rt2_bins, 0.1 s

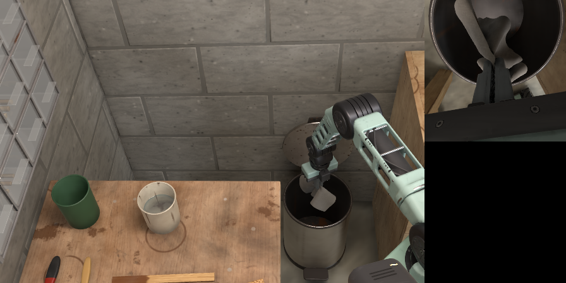R 733 -307 447, -1 0 -100, -33 -94 1, 3. Camera 30 560 2069, 53 -35 -77, -65 -76 -10

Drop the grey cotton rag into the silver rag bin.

0 128 127 117 128 127 126 255
